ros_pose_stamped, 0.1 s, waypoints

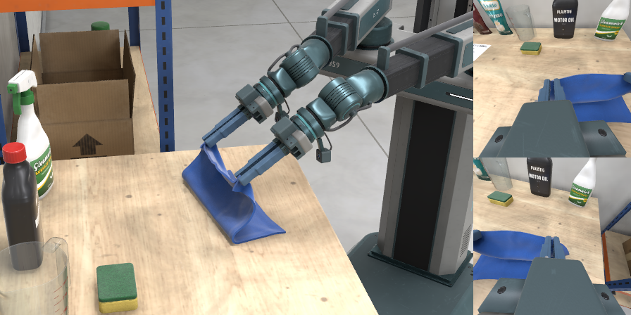R 728 -195 1018, 72 -44 -53, -52 -86 0, 4. L 812 -57 1018, 72 -44 -53, -52 -85 0, 8. Camera 1898 641 1786, -73 -48 -49, -56 83 2
right_pose: {position: {x: 0.7282, y: -0.1955, z: 1.0181}, orientation: {x: 0.843, y: -0.235, z: 0.467, w: 0.131}}
right_gripper: {position: 0.0044}
left_pose: {position: {x: 0.8123, y: -0.0570, z: 1.0178}, orientation: {x: 0.842, y: -0.236, z: 0.466, w: 0.131}}
left_gripper: {position: 0.0076}

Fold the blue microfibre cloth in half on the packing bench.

right_pose: {position: {x: 0.7367, y: -0.2012, z: 1.0179}, orientation: {x: 0.841, y: -0.234, z: 0.469, w: 0.132}}
right_gripper: {position: 0.0000}
left_pose: {position: {x: 0.8205, y: -0.0625, z: 1.0177}, orientation: {x: 0.844, y: -0.235, z: 0.464, w: 0.131}}
left_gripper: {position: 0.0066}
